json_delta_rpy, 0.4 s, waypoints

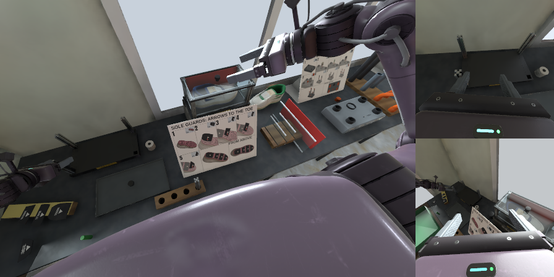R 449 -241 1378, 56 63 -54, 72 -69 -7, 110. L 558 465 1056, 74 -14 -66, -19 -98 0, 70. Base. Camera 119 -23 1624, 49 -19 -85, -35 -94 0

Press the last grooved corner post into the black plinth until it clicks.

{"right": {"position": {"x": -0.2, "y": -0.5, "z": 0.0}, "rotation": {"roll": 0.0, "pitch": -0.1, "yaw": 0.0}}, "left": {"position": {"x": -69.0, "y": -136.9, "z": -1.9}, "rotation": {"roll": -0.2, "pitch": -0.3, "yaw": -22.3}}, "base": {"forward": -0.1, "left": 0.0, "turn_left": 0.0}}
